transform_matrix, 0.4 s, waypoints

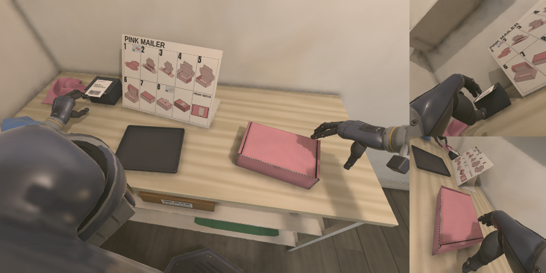R 555 -115 142, 6 12 -99, 43 89 14, 96, tips 15 -12 123, 21 105 124, 4 106 126, -12 107 122, -28 104 103. L 338 761 80, 76 31 -58, -53 -22 -82, 33, tips 15 -23 124, 23 -71 125, 6 -71 125, -10 -40 66, -21 -39 59. Base. Head 31 52. Camera 97 41 599, 53 32 -79, 52 -85 0
right matrix: -0.901 0.429 0.062 0.555 0.434 0.892 0.125 -0.115 -0.002 0.140 -0.990 0.142; gripper: 0.096; thumb: 0.015 -0.012 0.123; index: 0.021 0.105 0.124; middle: 0.004 0.106 0.126; ring: -0.012 0.107 0.122; little: -0.028 0.104 0.103
left matrix: 0.377 -0.533 0.757 0.338 -0.926 -0.218 0.308 0.761 0.000 -0.817 -0.576 0.080; gripper: 0.033; thumb: 0.015 -0.023 0.124; index: 0.023 -0.071 0.125; middle: 0.006 -0.071 0.125; ring: -0.010 -0.040 0.066; little: -0.021 -0.039 0.059
base: 0.000 0.000 0.000
head: 0.548 0.901

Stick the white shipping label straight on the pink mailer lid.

right matrix: -0.901 0.429 0.062 0.555 0.434 0.892 0.126 -0.115 -0.001 0.141 -0.990 0.142; gripper: 0.089; thumb: 0.015 -0.002 0.125; index: 0.021 0.100 0.125; middle: 0.004 0.101 0.126; ring: -0.012 0.102 0.122; little: -0.028 0.099 0.105
left matrix: 0.369 -0.536 0.759 0.352 -0.929 -0.214 0.301 0.770 0.001 -0.817 -0.577 0.078; middle: 0.006 -0.071 0.126; little: -0.021 -0.039 0.060
